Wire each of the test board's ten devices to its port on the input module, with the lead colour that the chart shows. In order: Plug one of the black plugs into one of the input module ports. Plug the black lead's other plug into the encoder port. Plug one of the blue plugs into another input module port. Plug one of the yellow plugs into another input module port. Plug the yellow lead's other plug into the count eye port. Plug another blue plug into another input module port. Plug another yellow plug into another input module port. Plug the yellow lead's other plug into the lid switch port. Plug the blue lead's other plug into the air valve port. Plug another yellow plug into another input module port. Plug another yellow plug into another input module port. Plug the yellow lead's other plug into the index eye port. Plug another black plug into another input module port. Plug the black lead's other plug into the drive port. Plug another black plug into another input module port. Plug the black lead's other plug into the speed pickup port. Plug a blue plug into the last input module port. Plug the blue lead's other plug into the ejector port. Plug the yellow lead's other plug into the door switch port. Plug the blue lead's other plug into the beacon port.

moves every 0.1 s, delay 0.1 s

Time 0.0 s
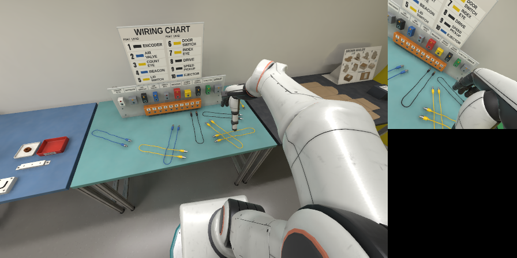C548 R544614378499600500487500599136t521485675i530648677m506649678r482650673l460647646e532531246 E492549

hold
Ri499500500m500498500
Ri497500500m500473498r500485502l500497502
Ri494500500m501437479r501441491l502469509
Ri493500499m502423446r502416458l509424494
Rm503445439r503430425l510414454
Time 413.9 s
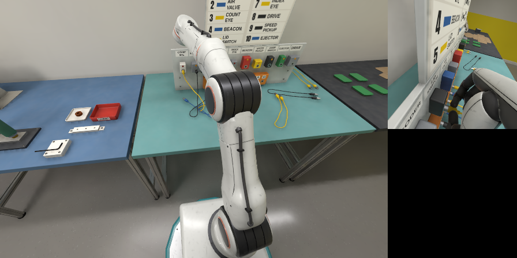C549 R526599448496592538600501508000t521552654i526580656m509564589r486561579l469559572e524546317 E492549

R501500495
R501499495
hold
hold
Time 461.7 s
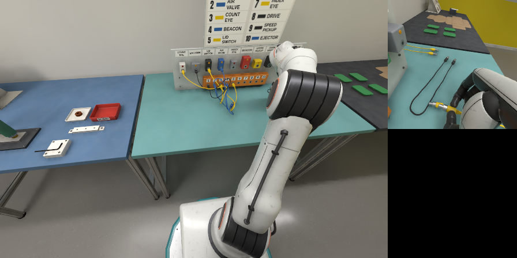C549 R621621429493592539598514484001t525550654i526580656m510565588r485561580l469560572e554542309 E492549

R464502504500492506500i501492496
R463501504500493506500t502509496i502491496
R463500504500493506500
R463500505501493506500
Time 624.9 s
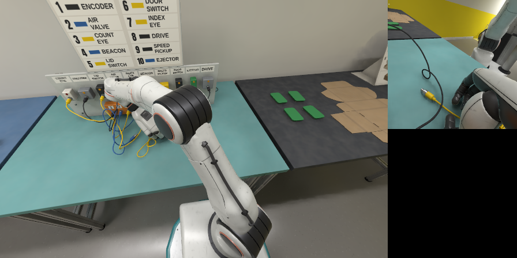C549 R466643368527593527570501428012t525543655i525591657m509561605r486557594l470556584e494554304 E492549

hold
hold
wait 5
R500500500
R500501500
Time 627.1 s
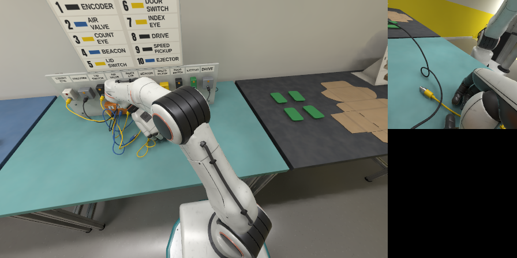C549 R466644368527593527569501428011t525544655i525590656m509561605r486557594l470556584e493554304 E492549

Rt500504500
R501500499t500503500i500495500
Ri500495500
Rt500502500i500495500
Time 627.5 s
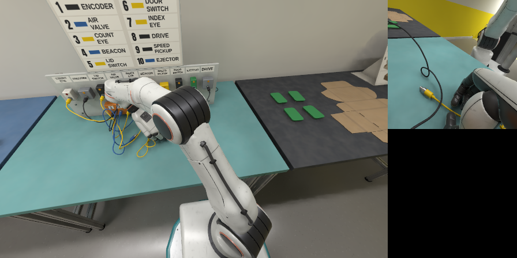C549 R466644368527593527569501428003t524548654i525584657m509561605r486557594l470556584e493554304 E492549

R501500500t500503500i501495500
Rt500503500i501495500
Rt500503500i501495500
R501500499t500503500i500495500
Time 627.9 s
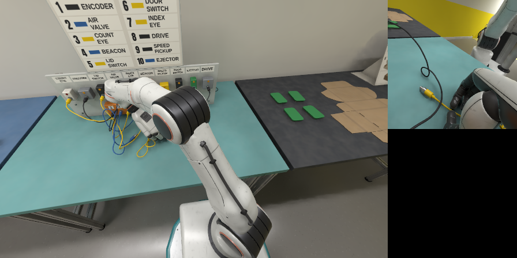C549 R465644368527593527569501428000t525552654i527578657m509561605r486557594l470556584e493554304 E492549

Rt500504500i500495500
Ri500495500
Rt500504500i501495499
Rt500504500
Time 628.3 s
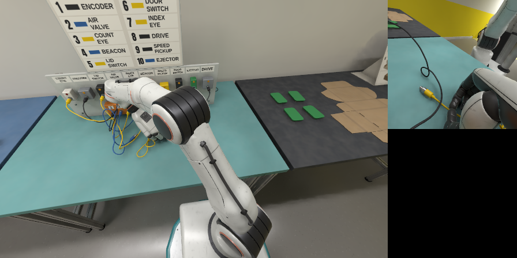C549 R465644368527593527569501428000t525555654i527574657m509561605r486557594l470556584e493554304 E492549

hold
Rt499500500i500499499
Rt499502499i500496498m500500499r500500499l500500499
Rt500504497i501494496m500500496r500500496l500500496
Rt500506497i501493496m500500495l501501496
Rm500500495r500500496l501501496
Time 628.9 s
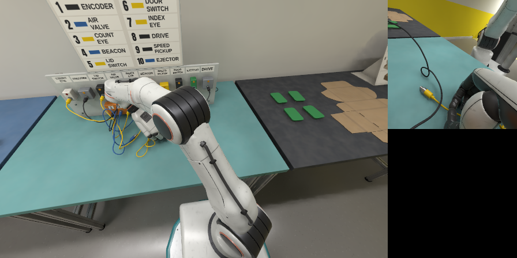C549 R465644368527593527569501428000t525555654i527573657m509562602r486557591l470556582e493554304 E492549

Rm500500495r500500496l501501497
Rm500500496r500501496l500501497
Rm500500496r500501496l500501497
Rm500500496r500501496l500501497
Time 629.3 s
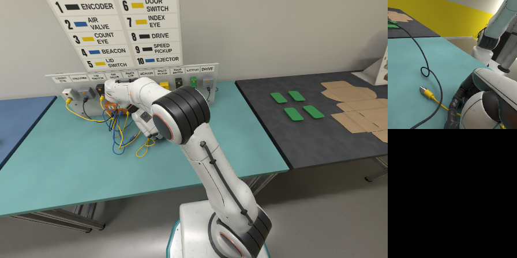C549 R465644368527593527569501428000t525555654i527573657m509562597r486558586l470557577e493554304 E492549

Rm500500496r500501496l500501497
Rm500500496r500501496l500501497
Rm500501497
Rm500501497r500502498l500501498
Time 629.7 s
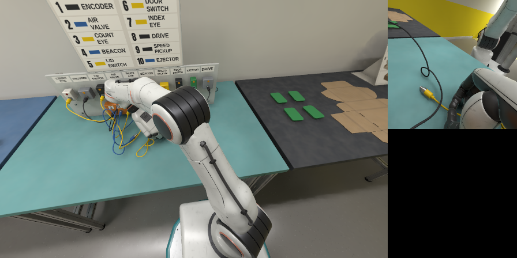C549 R465644368527593527569501428000t525555654i527573657m509562592r486559582l469559574e493554304 E492549

Rm500502498r499502498
R501500497500499500500
R499500491500497500500r499501499
R498500485500494500500
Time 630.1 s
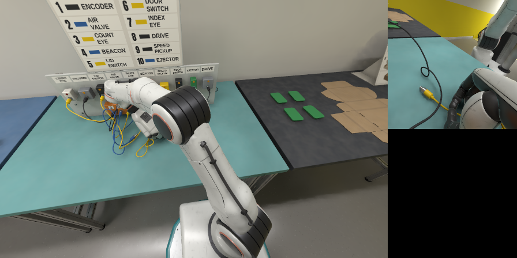C549 R465644367527593527570501429000t525555654i527573657m509564589r485560580l469560572e493554304 E492549

R499499480500491500500
R501499477500489500500
R504499478500489500500
R505499479500490499500
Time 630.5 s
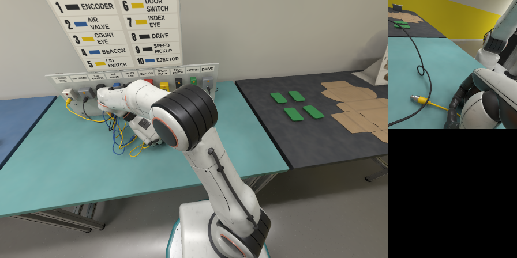C549 R465644358522592532581501441000t525555654i527573657m509564589r485561580l469560572e497547294 E492549

R505499479499490499500
R506499479499489500500
R506500480499489500500
R506500479500490500500
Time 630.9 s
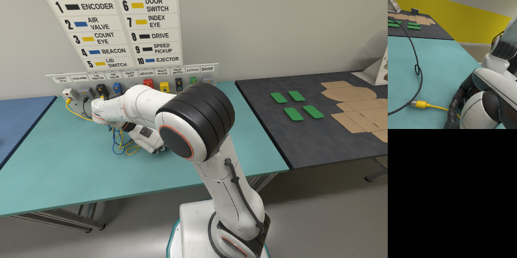C549 R467644349516592534590501456000t525555654i527573657m509564589r485561580l469560572e502542286 E492549

R506499478500490500500
R507499476499491500500
R508499476499492500500
R508499476500493500500
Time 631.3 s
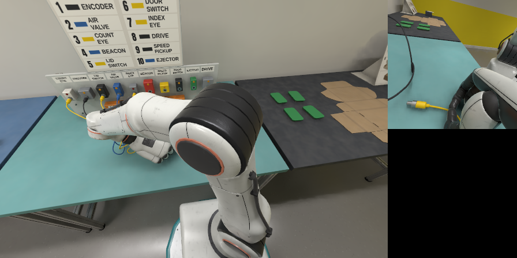C549 R469644340511592537595501470000t525555654i527573657m509564589r485561580l469560572e510538278 E492549

R507499475500494499500
R506499474499494499500
R507499473499494500500
R508499473499494500500
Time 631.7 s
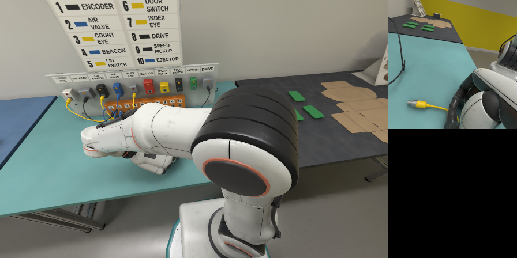C549 R472644330508592538598500478000t525555654i527573657m509564589r485561580l469560572e515536274 E492549

R508499474499494500500
R507500475499494500500
R507500475499495500500
R507500478499495499500
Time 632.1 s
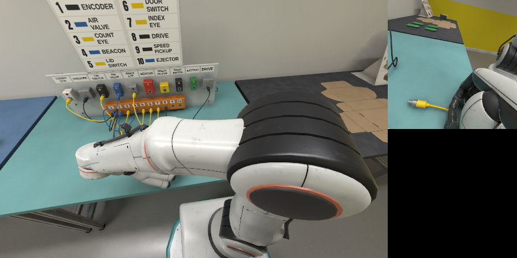C549 R475644317504592538599501489000t525555654i527573657m509564589r485561580l469560572e525534267 E492549

R506500484499496499500
R504500490499498500500
Rt500505498i501494497
Rt500503499i501496498
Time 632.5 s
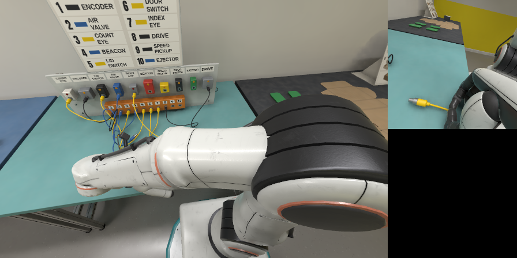C549 R476644312502592538600500493000t525555654i527573657m509564589r485561580l469560572e528533266 E492549

R501499501500500500500m500499502r500500502l501499502
Rm500499504r500499503l501498503
Rm500499504r500499503
Rm500500503r500499502l501499502
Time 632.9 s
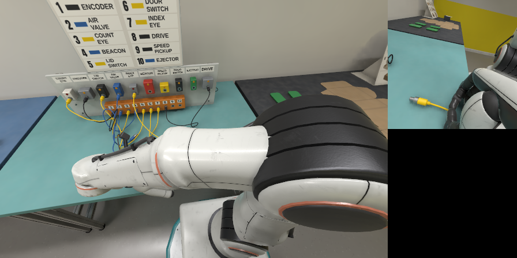C549 R476644312503592538600500493000t525555655i527573657m509563592r486559583l469558575e528533266 E492549

Rm500500502
Rr500500501l501500501
hold
Rm500500501
Rl500500501
Rt500502499i501497498
Rt500499500i500502499m500500503r500499503l501499502
Rt499493500i498511499m499499507r500501505l501498506
Rt499489500i498515500m499501506r500501506l500500505
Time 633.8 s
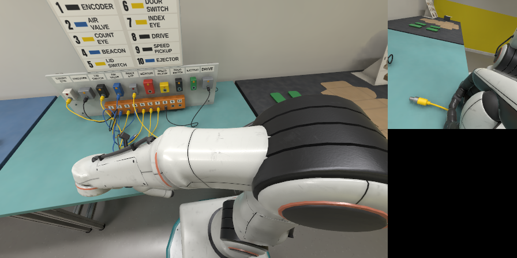C549 R476644312503592538600500493000t525555654i527574656m509563597r486559586l470557578e528533266 E492549

Ri498513500m500502505l500500504
Rm500500503r500500502l500500503
Rt500497500m500500502r500499502
Rt500499500m500499502
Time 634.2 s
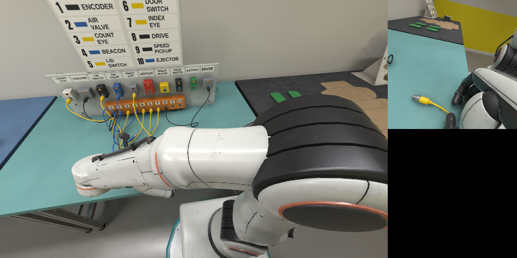C549 R476644312503592538600500493010t524544654i525589656m509563603r486560591l470556583e528533266 E492549

Rm500499502r500499501l500499501
Rr500499501
Rr500499501
Rr500499501
Rr500499501
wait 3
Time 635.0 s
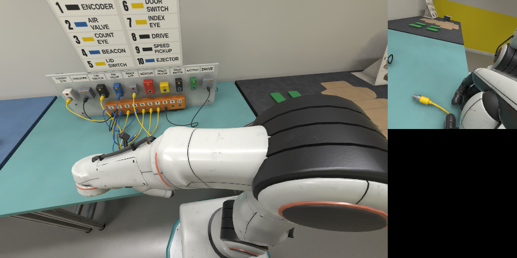C549 R476644312503592538600500493011t524544654i525589656m509562605r486557594l469555585e528533266 E492549

hold
R501500500
hold
R500500500
Rt500501500
hold
hold
Rt500500501
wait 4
R502489501
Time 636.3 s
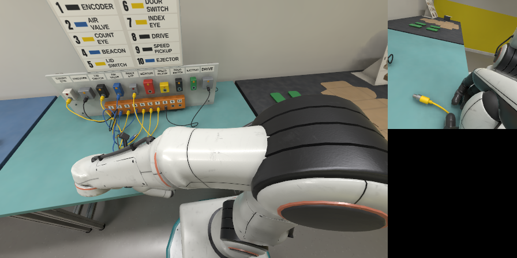C549 R476644312502592538600500493010t525545655i525589656m509562605r486557594l469555585e528533266 E492549

R503478504500499501500
R511473514500498502500
R521474526500496503500
R525477533500495503500
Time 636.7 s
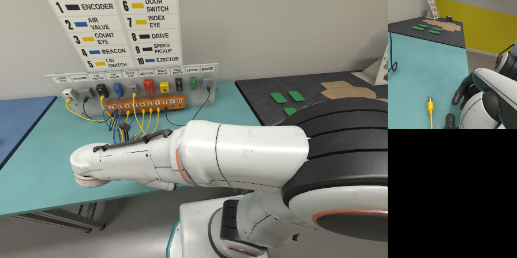C549 R480633318498593537600503497010t525544655i525589656m509562605r486557594l469555585e539533263 E492549

R525477536501496503500
R524478537501496503500
R525478536501495503500
R529480533501495503500
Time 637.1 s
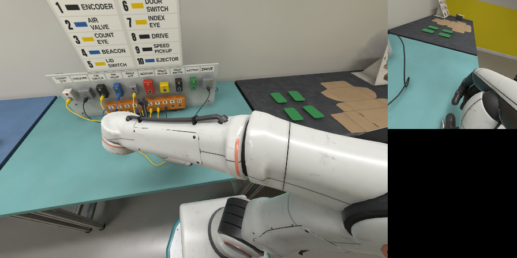C549 R490624334489593536599510505010t525544655i525589656m509562605r486557594l469555585e550535256 E492549

R534483531501495503500
R540486529501495503500
R545488525501495503500
R545490521501495503500
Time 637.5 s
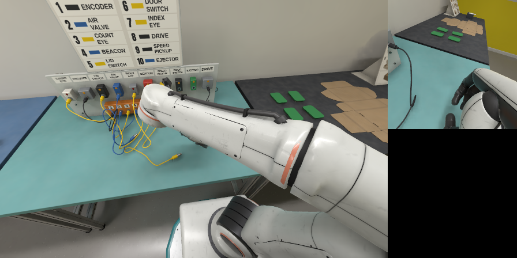C549 R503618345481592534598515512010t525544655i525589656m509562605r486557594l469555585e555537246 E492549

R530493513502497501500
R512497504
hold
hold
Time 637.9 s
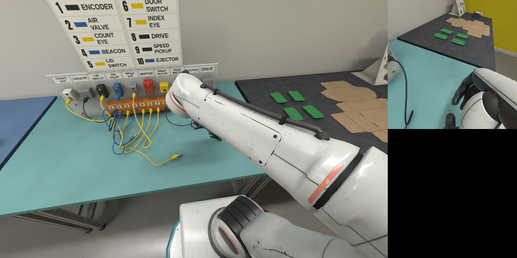C549 R513616350478591534597518516010t525544655i525589656m509562605r486557594l469555585e556541235 E492549

hold
hold
R501509508500500501500
R501518516500500502500
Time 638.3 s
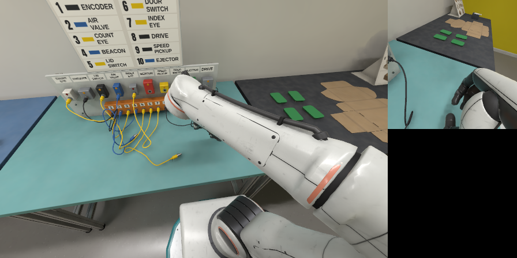C549 R513617351478591534597518516010t525544655i525589656m509562605r486557594l469555585e555540236 E492549

R504526523500500502500
R509529527500499503500
R521525527500495503500
R534517526501492503500
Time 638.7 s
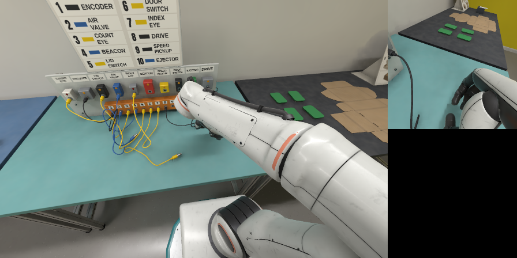C549 R517629362473591532596521519010t525544655i525589656m509562605r486557594l469555585e546537241 E492549

R542510525501489503500
R543506524501488502500
R539502523501487500500
R535499522501486499500
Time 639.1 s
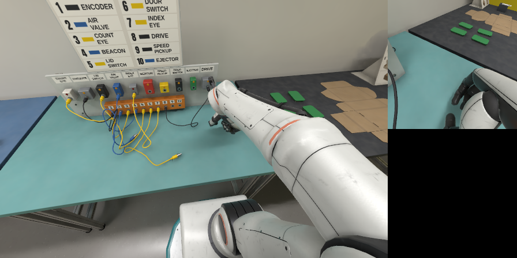C549 R534633373463590525589526537010t525544655i525589656m509562605r486557594l469555585e536536242 E492549

R532498520501486499500
R530499519502487499500
R528500520502487499500
R526500521502486498500
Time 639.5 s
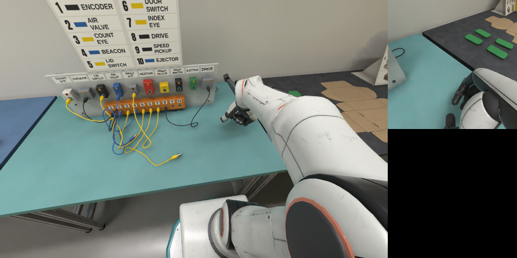C549 R546633381459589517579526556010t525544655i525589656m509562605r486557594l469555585e532534251 E492549

R523498521502486498500
R520496520502486499500
R517496522502486499500
R515496523502486499500
